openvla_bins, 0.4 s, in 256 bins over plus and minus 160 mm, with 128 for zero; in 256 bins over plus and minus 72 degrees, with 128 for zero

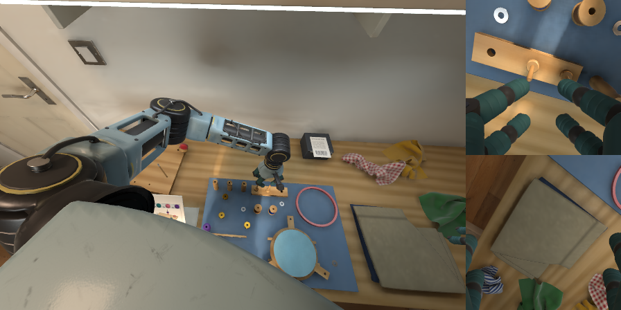R 542 226 362, 0 53 85, -52 -72 46, 112, tips 19 -66 131, 19 66 131, -19 66 131, -19 -66 131. L 133 98 697, 0 54 84, -98 19 -12, 24, tips 18 20 131, 19 -20 131, -19 -20 131, -19 20 131. Base. Head 29 57. Camera 750, 0 -54 -84

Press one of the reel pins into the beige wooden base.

128 128 128 128 128 128 255 128 128 128 128 128 128 128 128 128 128 128 128 135 129 130 128 143 152 54 128 128 128 128 128 128 128 128 128 128 128 128 128 128 128 128 128
